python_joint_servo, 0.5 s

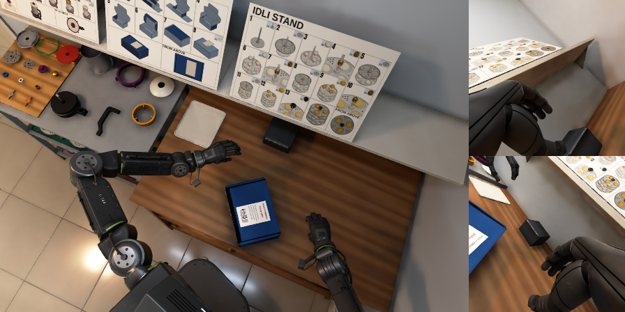R joints 114 48 -125 114 71 -19 33, 529 -88 991, 17 20 -97, 64 72 26, 36, tips 13 15 104, 18 64 106, 3 64 106, -11 64 102, -23 65 92. L joints 94 83 -120 118 110 21 -30, 531 275 985, 66 -33 -67, -60 30 -74, 40, tips 13 -13 104, 18 -65 105, 4 -66 105, -10 -66 102, -23 -68 92. Torso joints 703. Base. Camera 223 -40 2122, 25 26 -93, 71 -71 0
right.servo_j([1.996, 0.836, -2.187, 1.990, 1.245, -0.332, 0.575])
right.gripper.move(0.036)
right.move_thumb(0.013, 0.015, 0.104)
right.move_index(0.018, 0.064, 0.106)
right.move_middle(0.003, 0.064, 0.106)
right.move_ring(-0.011, 0.064, 0.102)
right.move_little(-0.023, 0.065, 0.092)
left.servo_j([1.637, 1.453, -2.091, 2.065, 1.914, 0.363, -0.519])
left.gripper.move(0.040)
left.move_thumb(0.013, -0.013, 0.104)
left.move_index(0.018, -0.065, 0.105)
left.move_middle(0.004, -0.066, 0.105)
left.move_ring(-0.010, -0.066, 0.102)
left.move_little(-0.023, -0.068, 0.092)
torso.move(0.703)
base.move(0.000, 0.000, 0.000)

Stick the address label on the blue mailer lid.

finish()
